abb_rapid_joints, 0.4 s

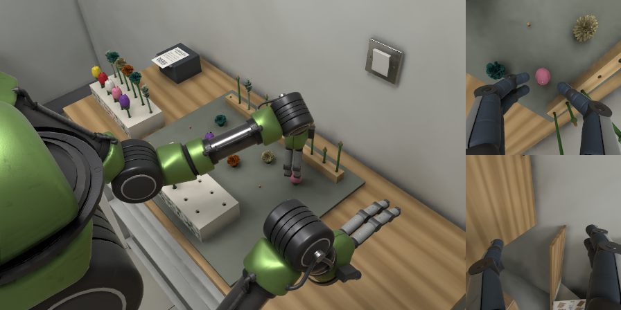R joints 4 -7 138 -3 -108 -4, 521 -259 234, 88 -6 -47, 47 4 88, 126, tips 0 -75 146, 12 74 147, -12 74 147. L joints -20 29 73 -33 -79 -125, 661 69 85, 0 0 -100, 82 58 0, 43, tips 0 31 145, 12 -30 146, -12 -29 147. Torso joints 704. Base. Camera 103 -487 909, 39 59 -70, 78 -62 -8
T_ROB_R: MoveAbsJ [4.2,-7.4,137.5,-3.0,-107.7,-4.4], vmax, fine, tool0;
T_ROB_R: g_MoveTo 126.1;
T_ROB_R: Set_thumb [0.0,-74.9,145.6];
T_ROB_R: Set_index [11.5,73.7,146.7];
T_ROB_R: Set_middle [-11.5,73.7,146.7];
T_ROB_L: MoveAbsJ [-20.3,28.6,73.4,-32.8,-78.6,-124.6], vmax, fine, tool0;
T_ROB_L: g_MoveTo 43.4;
T_ROB_L: Set_thumb [0.0,30.9,145.3];
T_ROB_L: Set_index [11.5,-29.8,146.3];
T_ROB_L: Set_middle [-11.5,-29.5,146.6];
Set_torso [704.3];
Set_base [0.0,0.0,0.0];

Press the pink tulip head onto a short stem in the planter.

T_ROB_R: Set_index [11.5,73.6,146.8];
T_ROB_R: Set_middle [-11.5,73.6,146.8];
T_ROB_L: MoveAbsJ [-20.2,28.6,69.1,-33.4,-75.0,-122.2], vmax, fine, tool0;
T_ROB_L: g_MoveTo 43.6;
T_ROB_L: Set_thumb [0.0,31.0,145.2];
T_ROB_L: Set_index [11.5,-29.9,146.2];
T_ROB_L: Set_middle [-11.5,-29.2,146.5];
